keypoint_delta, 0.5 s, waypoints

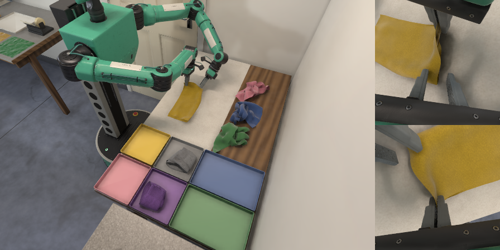R -5 969 1096, -10 97 -22, -39 -24 -89, 2. L 93 974 1089, -54 78 -32, 11 44 89, 33. Base. Camera 1013, 0 79 61, 100 0 0

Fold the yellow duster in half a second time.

R500500500498499496502501504 L489513490493493493497500507 B500500500
